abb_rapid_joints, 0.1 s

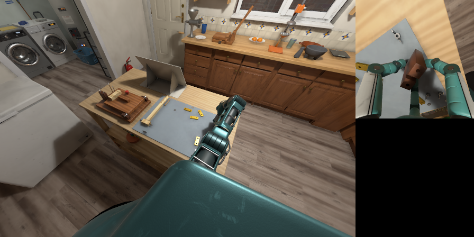R joints 99 58 42 25 -68 140, 25 -627 66, 0 0 -100, -47 88 0, 46, tips 0 -31 152, 27 16 153, -27 16 152. Torso joints 666. Base. Head -64 51. Camera 63 -69 695, 28 -56 -78, -90 -44 0
MoveAbsJ [98.9,57.7,42.1,24.7,-67.7,140.4], vmax, fine, tool0;
g_MoveTo 46.0;
Set_thumb [0.0,-31.0,152.2];
Set_index [27.1,15.6,152.6];
Set_middle [-27.4,15.8,152.2];
Set_torso [665.6];
Set_base [0.0,0.0,0.0];
Set_head [-63.9,51.1];

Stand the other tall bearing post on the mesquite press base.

g_MoveTo 29.0;
Set_thumb [0.0,-20.1,152.2];
Set_index [18.1,10.6,152.6];
Set_middle [-18.4,10.8,152.2];
Set_head [-63.8,51.1];
